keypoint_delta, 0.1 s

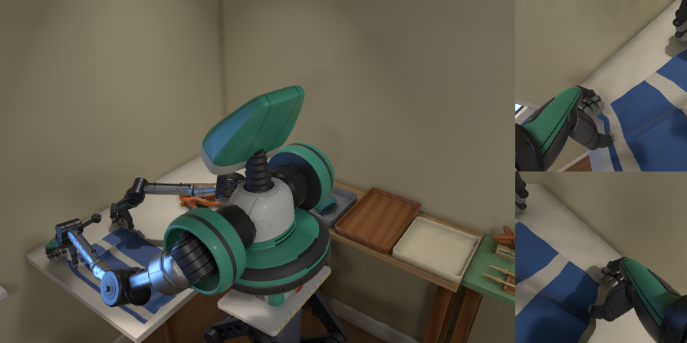R -507 1053 1360, 0 100 0, -84 0 55, 58, tips 15 10 124, 21 84 126, 4 83 126, -12 84 122, -28 86 109. L -646 1053 1174, 0 100 0, 76 0 -65, 59, tips 15 -10 124, 21 -83 125, 4 -83 125, -12 -84 122, -28 -86 109. Base. Camera 1072, 0 51 86, 100 0 0

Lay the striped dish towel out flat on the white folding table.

R500501500496501503503501498t500500500i500500500m500500500r500500500l500500500 L500502499496500503503500497t500499500i500500500m500500500r500500500l500500500 B500500500
